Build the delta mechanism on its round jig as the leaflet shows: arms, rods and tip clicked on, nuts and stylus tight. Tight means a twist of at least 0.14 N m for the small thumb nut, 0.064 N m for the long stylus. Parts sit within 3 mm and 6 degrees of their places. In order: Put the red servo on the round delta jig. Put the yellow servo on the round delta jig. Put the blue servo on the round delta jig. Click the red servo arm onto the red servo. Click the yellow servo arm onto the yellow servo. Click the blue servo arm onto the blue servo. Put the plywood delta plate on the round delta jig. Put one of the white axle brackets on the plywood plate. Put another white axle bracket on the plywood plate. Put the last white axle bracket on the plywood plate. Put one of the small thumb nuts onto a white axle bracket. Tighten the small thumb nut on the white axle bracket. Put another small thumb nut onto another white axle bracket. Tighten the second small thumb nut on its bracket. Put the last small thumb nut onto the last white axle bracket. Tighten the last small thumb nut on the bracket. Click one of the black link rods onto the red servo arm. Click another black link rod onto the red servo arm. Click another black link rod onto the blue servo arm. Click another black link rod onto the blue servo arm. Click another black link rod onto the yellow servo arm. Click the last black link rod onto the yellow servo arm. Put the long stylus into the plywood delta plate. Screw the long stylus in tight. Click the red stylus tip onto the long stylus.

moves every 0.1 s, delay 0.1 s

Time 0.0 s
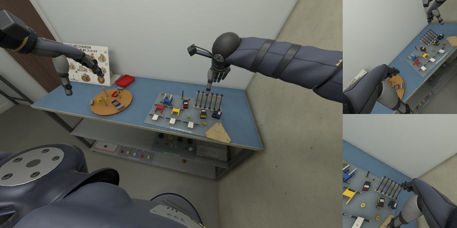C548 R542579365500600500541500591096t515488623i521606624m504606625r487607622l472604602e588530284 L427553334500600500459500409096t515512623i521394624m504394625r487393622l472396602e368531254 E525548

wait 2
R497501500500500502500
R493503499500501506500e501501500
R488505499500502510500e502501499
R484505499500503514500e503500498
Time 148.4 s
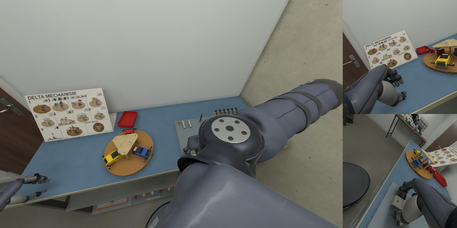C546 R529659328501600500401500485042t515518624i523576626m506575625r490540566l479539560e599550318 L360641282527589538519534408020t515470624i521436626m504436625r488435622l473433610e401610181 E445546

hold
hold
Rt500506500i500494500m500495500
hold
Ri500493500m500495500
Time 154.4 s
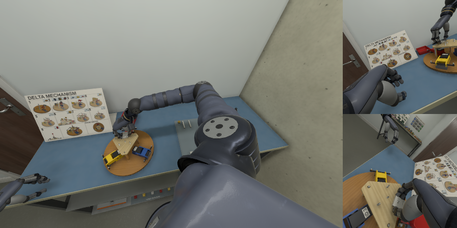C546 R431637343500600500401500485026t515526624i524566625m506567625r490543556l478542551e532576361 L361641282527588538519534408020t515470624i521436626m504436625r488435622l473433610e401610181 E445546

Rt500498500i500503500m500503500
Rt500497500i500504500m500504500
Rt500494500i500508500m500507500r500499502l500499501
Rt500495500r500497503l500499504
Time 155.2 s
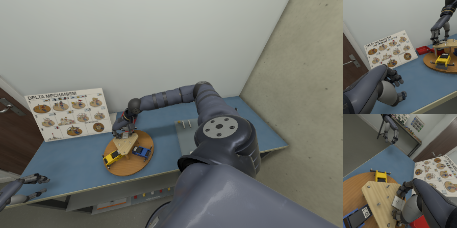C546 R431637343500600500401500485042t514518624i524575625m506575625r490540561l478540556e532576361 L361641282527588538519534408020t515470624i521436626m504436625r488435622l473433610e401610181 E445546

Rl500500502
Rr500500502
Rr500500502
Rr500499501l501499501
R501494500
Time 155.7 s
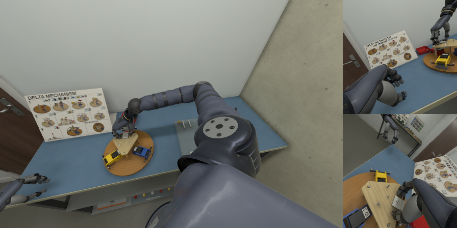C546 R431637343500600500401500485042t515518624i524575625m506575625r490541565l478540558e532576361 L361641282527588538519534408020t515470624i521436626m504436625r488435622l473433610e401610181 E445546

R503484500
R515479498
R535484497
R550492496
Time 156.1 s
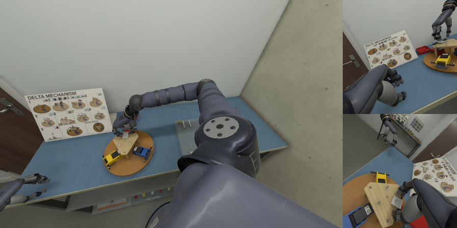C546 R436631342500600500401500485042t515518624i524575625m506575625r490540566l479539559e536573361 L361642282527588538519534408020t515470624i521436626m504436625r488435622l473433610e402610181 E445546

R556500495
R556505495
R554508495
R554508495
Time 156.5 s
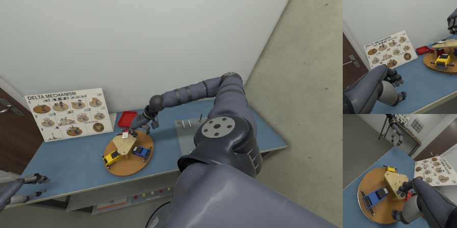C546 R459631341500600500401500485042t515518624i524575625m506575625r490540566l479539559e556564357 L360641282527588538519534408020t515470624i521436626m504436625r488435622l473433610e401610181 E445546

R554508495
R555508495
R555508495e532468473
R554508495
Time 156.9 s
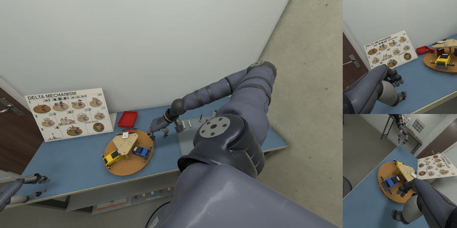C546 R483635339500600500401500485042t515518624i524575625m506575625r490540566l479539559e574549347 L360641282527588538519534408020t515470624i521436626m504436625r488435622l473433610e401610181 E445546

R553508495
R554509495500499499500
R553509497
R553508497
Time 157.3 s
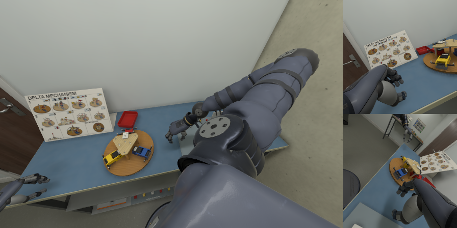C546 R507639337500600500401501485042t515518624i524575625m506575625r490540566l479539559e585536335 L361641282527588538519534408020t515470624i521436626m504436625r488435622l473433610e401610181 E445546

R554507495
R555508494
R554509495
R553511495
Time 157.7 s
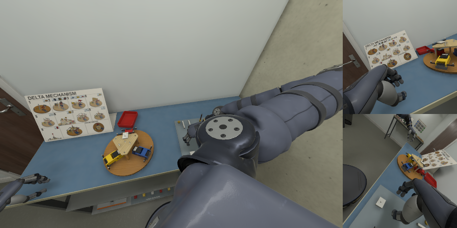C546 R530642335500600500401500485042t515518624i524575625m506575625r490540566l479539559e599538314 L360641282527588538519534408020t515470624i521436626m504436625r488435622l473433610e401610182 E445546

R553513495
R548516496
R538518497
R525517498
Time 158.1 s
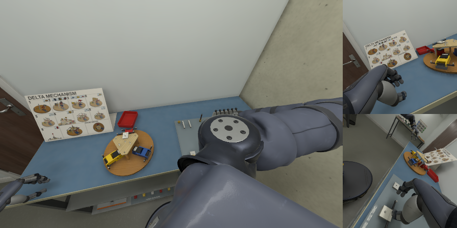C546 R552648333500600500401500484042t515518624i524575625m506575625r490540566l479539559e605543296 L360641282527588538519534408020t515470624i521436626m504436625r488435622l473433610e401610182 E445546

R513514499
R504509500
R500504500
R500501500
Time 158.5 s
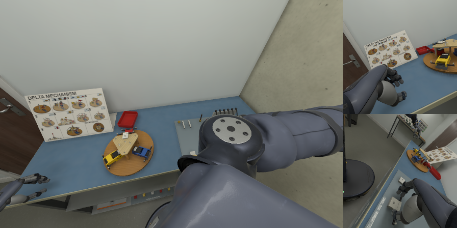C546 R557653332500600500401500484042t515518624i524575625m506575625r490540566l479539559e606548293 L361641282527588538519534408020t515470624i521436626m504436625r488435622l473433610e401610181 E445546

hold
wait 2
R500509500
R500516500
R500514500
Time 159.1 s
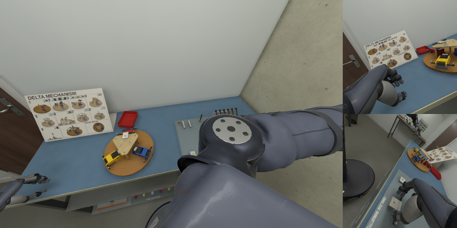C546 R557655333501600500401501484042t515518624i524575625m506575625r490540566l479539559e606549294 L361641282527588538519534408020t515470624i521436626m504436625r488435622l473433610e401610181 E445546

R500508500500500501500
R500504500
hold
hold
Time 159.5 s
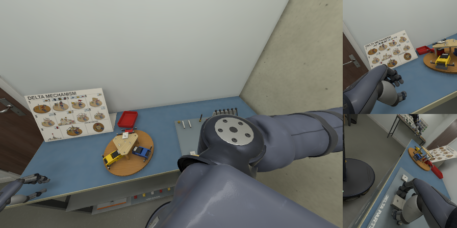C546 R557659333500600500401500484042t515518624i524575625m506575625r490540566l479539559e606552295 L360641282527589538519534408020t515470624i521436626m504436625r488435622l473433610e401610181 E445546

hold
Rt500505500i500495500m500495500
hold
Rt500505500i500495500
Rt500504500i500495500m500495500
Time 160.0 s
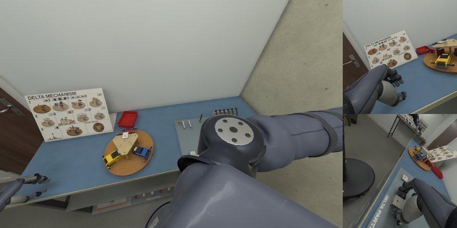C546 R557659333500600500401500484036t515521624i524572625m506572625r490540566l479539559e606552295 L361641282527588538519534408020t515470624i521436626m504436625r488435622l473433610e401610181 E445546

Rt500504500i500495500m500495500
Rt500504500i500495500
Rt500505500i500499500m500501500
Rt501504499i499497499m500498499
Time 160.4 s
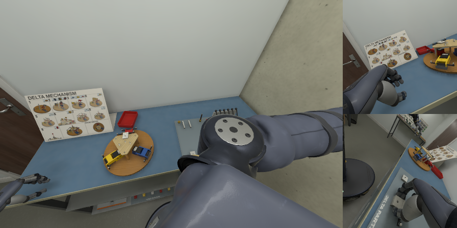C546 R557659333500600500401500484028t515525625i524567626m506568625r490540566l479539559e606552295 L361641282527588538519534408020t515470624i521436626m504436625r488435622l473433610e401610181 E445546

Rt501510497i499494498m500495498r500500498l500500498
Rt502516495i499490497m500491497r500500497
Rm500491497l501500497
Rt501516496r500500497
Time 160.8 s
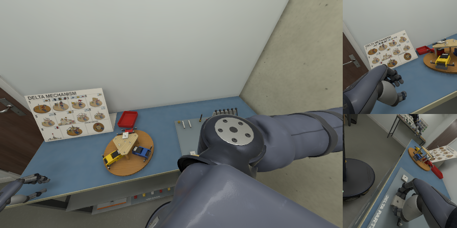C546 R557659333500600500401500484026t515527624i524567625m507568625r490540564l479539558e606552295 L361641282527588538519534408020t515470624i521436626m504436625r488435622l473433610e401610181 E445546

Rr500500497l501501498
Rl500500498
Rr500500497l500500498
R500496500t502516496l500500498
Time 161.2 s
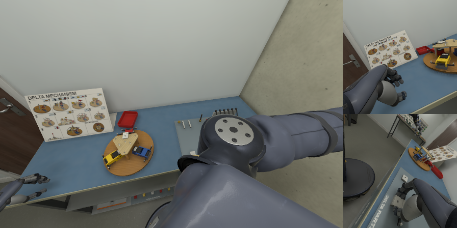C546 R557659333500600500401500484025t515527624i524567625m507567625r491540561l479540555e606552295 L361641282527588538519534408020t515470624i521436626m504436625r488435622l473433610e401610181 E445546

R500490500
R497482499500497500500r499501498l500501498
R490475499500492500500
R480474500500486500500
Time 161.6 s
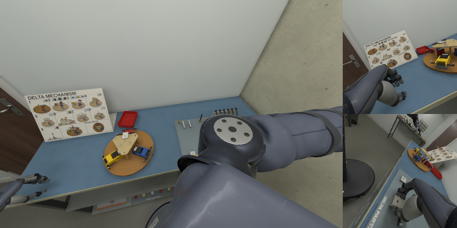C546 R556655332500600500402500482025t515527624i524566625m507567625r490540559l479540553e606549294 L360641282527588538519534408020t515470624i521436626m504436625r488435622l473433610e401610181 E445546

R469477500500482500500r500501499l500501499
R462481500500481500500
R458485499499481500500
R457489499499481500500r500501499l500501499
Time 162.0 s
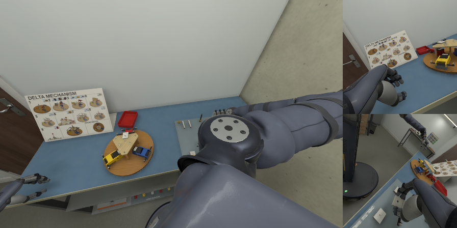C546 R544645332500600500409500459025t515527624i524566625m507567625r490541557l478541551e604543303 L361641282527588538519534408020t515470624i521436626m504436625r488435622l473433610e401610181 E445546

R457491499500481500500
R457492499500481501500
R456492499500481501500
R456492499500481500500
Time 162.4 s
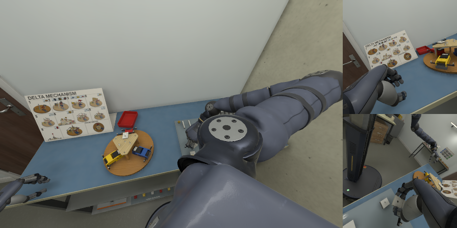C546 R525641332500600500424500435025t515527624i524566625m507567625r490542556l478542551e596545321 L361641282527589538519534408020t515470624i521436626m504436625r488435622l473433610e401610181 E445546

R457492499500481500500
R457492499500481501500
R457492499500481501500
R456492499500481500500
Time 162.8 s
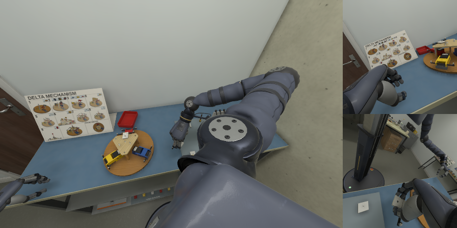C546 R506637331500600500446499416025t515527624i524566625m507567625r490542556l478542551e583551339 L361641282527589538519534408020t515470624i521436626m504436625r488435622l473433610e401610181 E445546

R456492499500482500500
R456492499500482500500
R457492499500481500500
R457492499500481501500
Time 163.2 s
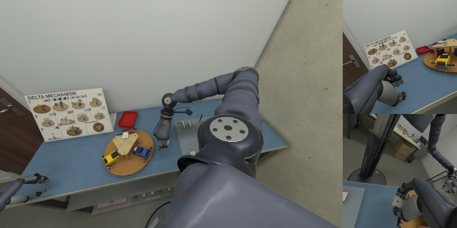C546 R487634331500600499472499404025t515527624i524566625m507567625r490542556l478542551e563557354 L361641282527589538519534408020t515470624i521436626m504436625r488435622l473433610e401610181 E445546

R457492499500481501500
R457492499501481500500
R457493498501481500500e440503510
R456493498500481500500
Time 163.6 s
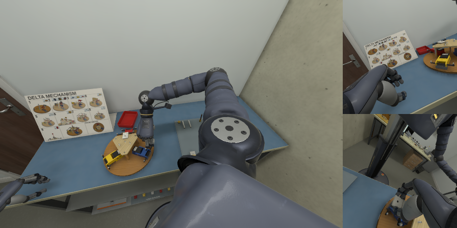C546 R468631330500600499501499400025t515527624i524566625m507567625r490542556l478542551e539562362 L360641282527589538519534408020t515470624i521436626m504436625r488435622l473433610e401610181 E445546

R456492499500481500500
R457493499500481500500
R457494499500481501500
R457497499500481501500e441500487
